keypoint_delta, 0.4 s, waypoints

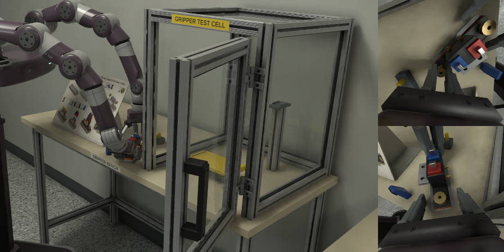R -210 682 1652, 18 62 76, 97 1 -24, 76. L -179 651 1768, 1 100 1, -94 1 -33, 22. Base. Camera 711, 1 32 95, 100 -4 0

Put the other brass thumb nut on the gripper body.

R501508503501500500501499500 L500500499521500508478500493 B500500500
